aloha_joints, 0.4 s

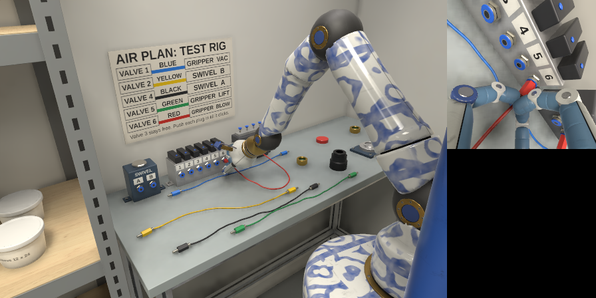R joints -7 37 4 114 0 -23 58, 666 114 44, 77 16 -62, 48 -79 38, 1, tips 0 -11 131, -2 -1 121, -10 7 132. Torso joints 520. Base. Camera -225 462 532, 85 -32 -41, -37 -93 -5
[-0.115, 0.647, 0.074, 1.993, 0.000, -0.395, 1.006, 0.01, 0.000, -0.011, 0.131, -0.002, -0.001, 0.121, -0.010, 0.007, 0.132, 0.520, 0.000, 0.000, 0.000]

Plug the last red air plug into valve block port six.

[-0.116, 0.640, 0.074, 2.002, 0.002, -0.401, 1.005, 0.00, 0.000, -0.003, 0.127, 0.000, 0.000, 0.127, 0.002, -0.001, 0.124, 0.520, 0.000, 0.000, 0.000]
